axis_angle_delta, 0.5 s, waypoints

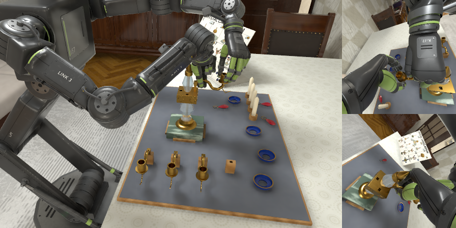R 538 -38 207, 16 6 -98, -4 100 5, 0, tips 14 47 122, 21 53 125, 3 47 123, -10 43 56, -22 42 51. L 612 -29 244, -22 -11 -97, -45 90 0, 37, tips 15 -21 124, 24 -73 126, 7 -72 125, -10 -40 66, -22 -39 59. Base. Camera 549 -860 616, -11 83 -54, 99 14 1

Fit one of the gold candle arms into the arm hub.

right position: -0.2 0.0 0.2; rotation: -0.91 0.40 0.13 0.2; thumb: 0.4 1.9 -1.0; index: -0.1 -1.4 -0.6; middle: 0.2 -0.6 -0.4; ring: 0.0 -0.1 0.0; little: 0.1 -0.1 0.1
left position: 0.3 -0.3 -0.2; rotation: -0.50 -0.29 0.82 0.7; gripper: 2.0; thumb: 0.1 -1.3 -0.2; index: -0.1 0.7 -0.1; middle: 0.0 0.5 -0.2; ring: 0.0 0.0 0.0; little: 0.0 0.0 -0.1
base: 0.0 0.0 0.0
